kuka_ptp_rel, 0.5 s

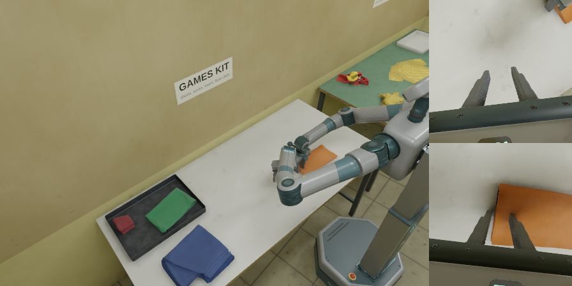R joints 62 -11 -95 71 63 -88 85, 496 173 16, 0 -12 -99, 0 -99 12, 42. L joints 66 76 -88 126 66 -71 19, 456 415 134, 14 0 -99, -56 -83 -8, 50. Torso joints 821. Base. Camera -327 1374 1625, 60 -40 -70, -60 -80 -6

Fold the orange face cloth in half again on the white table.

R: PTP_REL {A1 -0.02, A2 0.57, A3 -0.02, A4 0.66, A5 -0.04, A6 -0.16, A7 0.09}
R: GRIP(35.7)
